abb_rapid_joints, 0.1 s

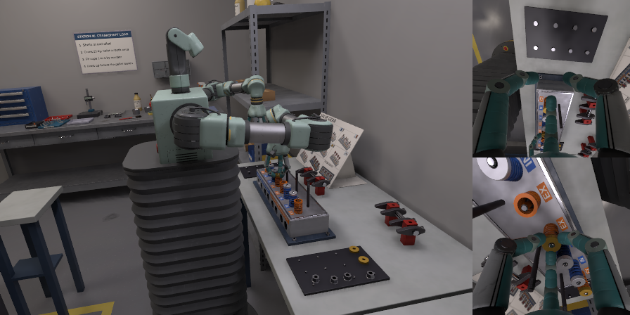R joints 83 9 -90 111 -133 111 126, 377 35 137, 0 0 -100, -50 87 0, 21, tips 0 -18 146, 17 10 146, -17 9 146. L joints 91 72 -83 124 -125 119 46, 376 358 224, 0 0 -100, 82 57 0, 41, tips 0 28 146, 25 -14 146, -25 -14 147. Torso joints 454. Base. Camera 34 -1056 625, 15 93 -34, 98 -18 -6
T_ROB_R: MoveAbsJ [82.8,9.1,-90.4,111.3,-133.4,111.1,126.3], vmax, fine, tool0;
T_ROB_R: g_MoveTo 21.4;
T_ROB_R: Set_thumb [0.0,-17.5,145.9];
T_ROB_R: Set_index [16.5,9.6,146.1];
T_ROB_R: Set_middle [-17.2,9.3,146.1];
T_ROB_L: MoveAbsJ [91.3,72.4,-82.6,124.1,-125.5,119.3,46.5], vmax, fine, tool0;
T_ROB_L: g_MoveTo 40.6;
T_ROB_L: Set_thumb [0.0,27.9,146.1];
T_ROB_L: Set_index [24.6,-14.5,146.2];
T_ROB_L: Set_middle [-24.7,-14.2,146.7];
Set_torso [454.2];
Set_base [0.0,0.0,0.0];

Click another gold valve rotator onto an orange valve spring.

T_ROB_R: MoveAbsJ [83.6,8.8,-89.9,111.0,-132.7,111.5,125.9], vmax, fine, tool0;
T_ROB_R: g_MoveTo 8.7;
T_ROB_R: Set_thumb [0.0,-17.0,145.4];
T_ROB_R: Set_index [15.5,9.1,145.6];
T_ROB_R: Set_middle [-15.7,8.4,145.6];
T_ROB_L: MoveAbsJ [91.3,72.5,-82.6,124.0,-125.5,119.2,46.4], vmax, fine, tool0;
T_ROB_L: g_MoveTo 40.7;
T_ROB_L: Set_thumb [0.0,27.1,146.1];
T_ROB_L: Set_index [24.2,-14.3,146.1];
T_ROB_L: Set_middle [-24.7,-14.1,146.8];
